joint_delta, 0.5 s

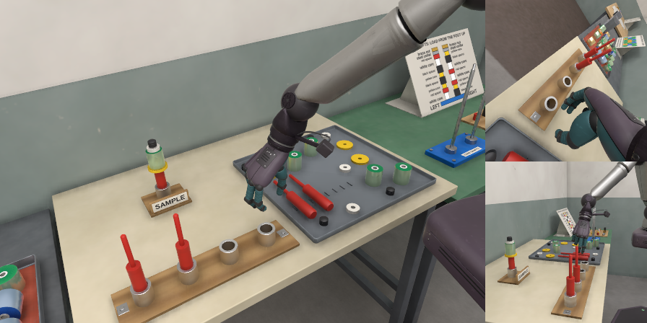R joints -60 31 -8 99 38 34 -90, 323 432 112, 25 -14 -96, -35 91 -22, 40, tips 15 19 124, 24 74 126, 6 74 126, -10 40 66, -21 39 60. Torso joints 630. Base. Camera -308 597 628, 83 -14 -53, -21 -97 -7

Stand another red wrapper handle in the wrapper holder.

R731615533370578787431501t500500500i500500500m500500500r500500499l500500500
